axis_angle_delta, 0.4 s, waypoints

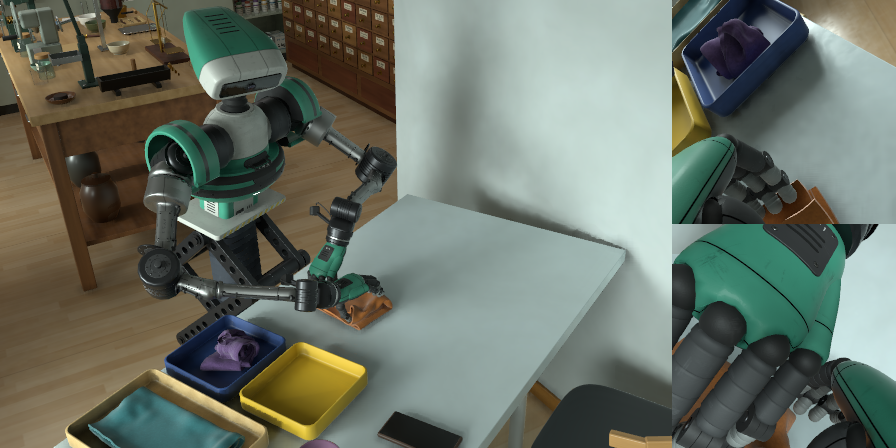R 476 -71 44, 7 46 -89, 13 88 46, 76, tips 15 1 124, 21 92 125, 4 92 125, -13 92 122, -27 94 107. L 378 -75 49, 2 17 -99, 13 98 17, 28, tips 15 -26 124, 21 -68 125, 4 -68 125, -12 -69 121, -27 -71 109. Base. Camera 1377 -1274 1075, -55 69 -47, 80 60 -6

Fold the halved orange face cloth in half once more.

right position: 0.0 0.0 0.0; rotation: 0.01 0.04 -1.00 0.5; gripper: 7.6; thumb: 0.1 -0.1 0.1; index: 0.0 0.0 0.0; middle: 0.0 0.0 0.0; ring: 0.0 0.0 0.0; little: 0.0 0.0 0.0
left position: 0.0 0.1 -2.0; gripper: 2.7; thumb: 0.0 0.0 0.0; index: 0.0 0.1 0.0; middle: 0.0 0.0 0.0; ring: 0.0 -0.1 0.0; little: 0.0 0.0 0.0
base: 0.0 0.0 0.0
